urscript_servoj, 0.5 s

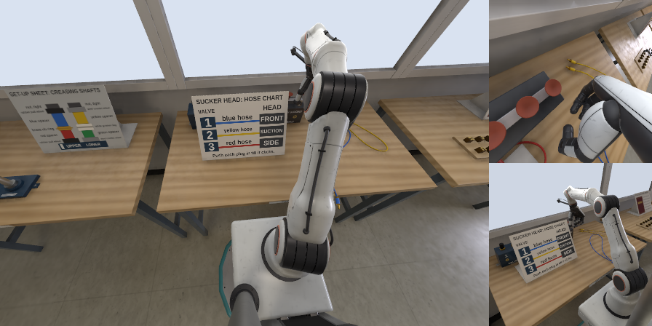R joints 16 37 63 -46 93 33, 689 -215 983, -22 30 -93, 22 -91 -34, 14, tips 24 42 154, 24 92 156, 9 62 105, -14 57 94, -30 56 84. Torso joints 463. Base. Camera 13 149 1518, 56 -5 -83, -10 -100 0
servoj([0.2710, 0.6536, 1.0979, -0.8059, 1.6166, 0.5726])
rq_move(228)
set_thumb([0.024, 0.042, 0.154])
set_index([0.024, 0.092, 0.156])
set_middle([0.009, 0.062, 0.105])
set_ring([-0.014, 0.057, 0.094])
set_little([-0.030, 0.056, 0.084])
set_torso([0.463])
set_base([0.000, 0.000, 0.0000])

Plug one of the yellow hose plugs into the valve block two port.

servoj([0.4117, 0.6323, 1.2119, -0.6434, 1.1098, 0.5674])
rq_move(229)
